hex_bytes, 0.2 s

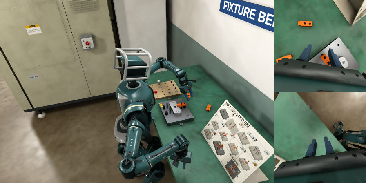R 142 1019 668, -1 100 0, -95 -1 32, 27. L 317 954 1219, 33 90 -28, -63 -1 -77, 56. Base. Camera 1085, -6 57 82, 99 11 0

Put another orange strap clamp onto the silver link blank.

800800800800800800C1D95E6E489B98371046E9CB800800800
